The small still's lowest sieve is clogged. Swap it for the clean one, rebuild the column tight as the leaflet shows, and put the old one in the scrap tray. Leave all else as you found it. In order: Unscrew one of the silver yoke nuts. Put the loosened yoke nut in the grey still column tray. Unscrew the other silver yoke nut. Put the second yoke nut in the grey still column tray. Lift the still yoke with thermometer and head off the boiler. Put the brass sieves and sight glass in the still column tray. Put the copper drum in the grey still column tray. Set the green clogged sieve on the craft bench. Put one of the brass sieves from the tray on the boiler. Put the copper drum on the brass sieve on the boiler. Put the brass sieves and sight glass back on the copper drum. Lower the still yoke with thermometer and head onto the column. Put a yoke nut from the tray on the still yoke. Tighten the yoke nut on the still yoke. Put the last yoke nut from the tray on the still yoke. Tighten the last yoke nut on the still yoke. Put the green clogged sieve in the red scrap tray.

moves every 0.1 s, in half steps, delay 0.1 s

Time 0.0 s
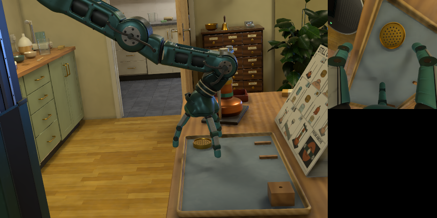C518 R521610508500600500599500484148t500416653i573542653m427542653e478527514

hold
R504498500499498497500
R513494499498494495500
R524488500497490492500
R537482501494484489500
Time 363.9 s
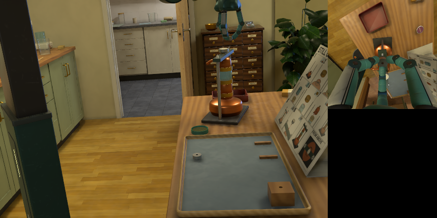C518 R558547612500600500553500415019t500482653i516510652m485509652e506499577

R500506500500496500500t501513494i483488490m516493491
R499508502500494500500t501513494i483488490m516493492
R497510501500494500500t501513494i483488490m516493492
R498512499500494500500t501513494i483488490m516493492
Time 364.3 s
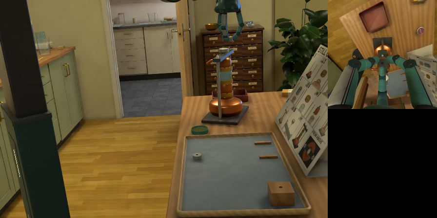C518 R558548612500600500556500417019t500482653i516509652m485509652e506499577

R498514499500494500500t501513494i483488490m516493492
R500514500500492500500t501513494i483488490m516493492
R500512500t501513494i483488490m516493492
R500510500500494500500t501513494i483488490m516493492
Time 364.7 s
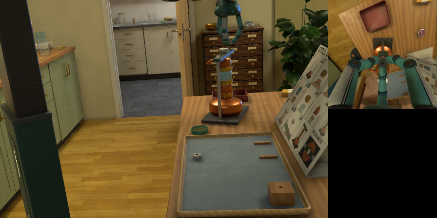C518 R558551612500600500560500420019t500482653i516509652m485509652e506498577

R500508500t501513494i483488490m516493492
R500504500t501513494i483488490m516493492
Rt501513494i483488490m516493492
Rt501513494i483488490m516493492
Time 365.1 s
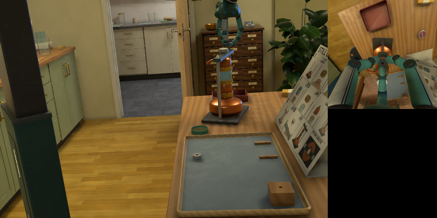C518 R558552612500600500561500421019t500482653i516509652m485509652e506497577

Rt501513494i483488490m516493492
R500500500500498500500t501513494i483488490m516493492
Rt501513494i483488490m516493492
Rt501513494i483488490m516493492
Rt501513494i483488490m516493492
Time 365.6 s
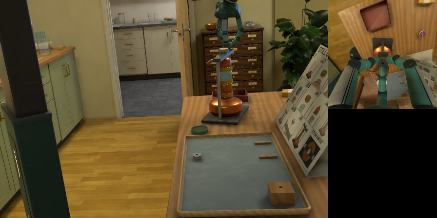C518 R558552612500600500562500421019t500482653i516509652m485509652e506497577

R500500500t501513494i483488490m516493492
R500502500t501513494i483488490m516493492
R500504500t501513494i483488490m516493492
R500504500t501513494i483488490m516493492
R500504500t501513494i483488490m516493492
R500504500t501513494i483488490m516493492
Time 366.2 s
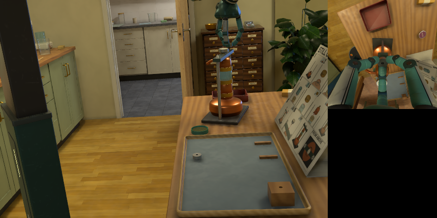C518 R558553612500600500562500421019t500482653i516509652m485509652e506496577

R500506500t501513494i483488490m516493492
R502506501t501513494i483488490m516493492
R500504500t501513494i483488490m516493492
R500502500t501513494i483488490m516493492
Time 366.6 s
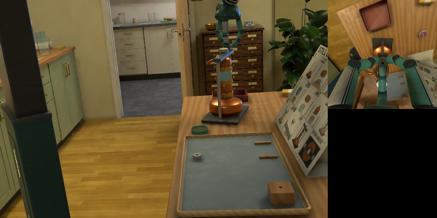C518 R558554612500600500562500421019t500482653i516509652m485509652e506496577

R500502500t501513494i483488490m517493491
Rt501513494i483488490m517493491
R500504500t501513494i483488490m517493491
Rt501513494i483488490m517493491
Rt501513494i483488490m517493492
Rt501513494i483488490m516493492
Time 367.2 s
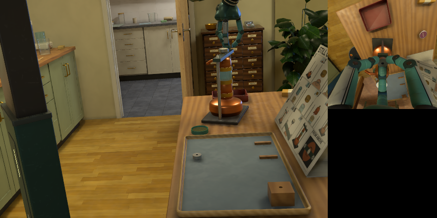C518 R558555612500600500562500421019t500482653i516509652m485509652e506497577

Rt501513494i483488490m516494492
Rt501513494i483488490m517493491
R501502503500504500500t501513494i483488490m517493491
R502504501500516500500t501513494i483488490m517494492
R502504501500530500500t501513494i483488490m517493492
R502504501500550500500t501513494i483488490m517494492
R502504501500564500500t501513494i483488490m517493491
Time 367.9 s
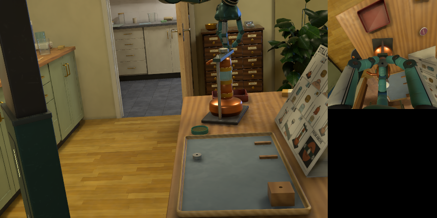C518 R558554612500600500549500413019t500482653i516509652m485509652e504504576

R502504501500572500500t501513494i483488490m517493491
R502504501500574500500t501513494i483488490m517493491
R502504501500574500500t501513494i483488490m517493491
R502504501500574500500t501513494i484488490m517494491
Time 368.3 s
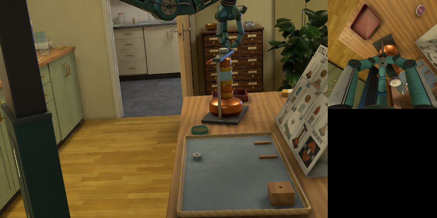C518 R558555612500600500501500400019t500482653i516509652m485509652e498516575

R500504500500574500500t501513494i484488490m517494491
R500504500500574500500t501513494i483488490m517494491
R502504501500574500500t501513494i484488491m517494492
R502502501498572499500t501513494i483488490m517494492
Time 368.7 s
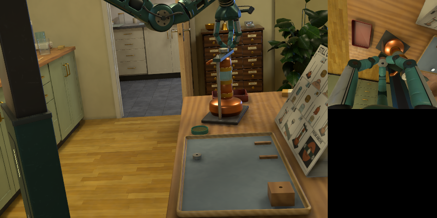C518 R558555612500600501451500413019t500482653i516509652m485509652e492523576

R502502501498560499500t501513494i484488490m517494491
R502502501498544499500t501513494i484488490m517494491
R502502501500524500500t501513494i484488490m517494491
Rt501513494i483488490m517494491
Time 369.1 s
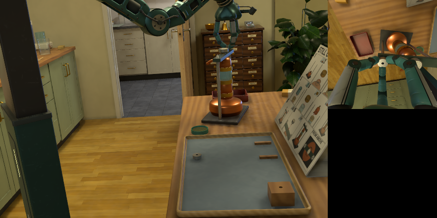C518 R558555612500600500422500437019t500483653i516509652m485509652e490525578

Rt501513494i483488490m517494491
Rt501513494i483488490m517494491
Rt501510496i487491493m513495494
R501502498t500503499i496497498m505498498
Rt500499500i501500500m499500500
Rt500499500m499501500
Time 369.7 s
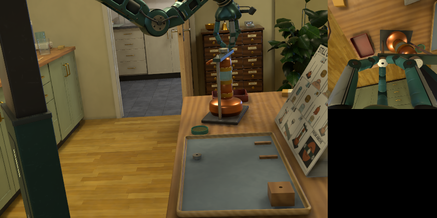C518 R558555612500600500421500438022t500481653i518510653m484509653e490525578

R500502500500496500500t500498500i501501500m499501500
R500500500500478500500t500498500i502501500m498501500
R500500500500454500500t500494500i505503500m495503500
R500500500500426500500i505503500
R500500500500404500500i503502500
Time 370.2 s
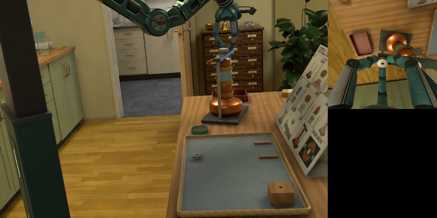C518 R558555612500600500437500422030t500477653i521512653m480511653e492524576

R503498499500392500500t500499499
R503500499500390500500
R502500501502390501500
R502500501502394501500
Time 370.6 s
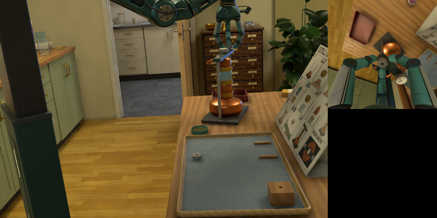C518 R558555612500600499508499400035t500475652i523513653m478513653e500512575

R500498500502412501500
R499498502502434501500
R497498501500464500500
R498498499
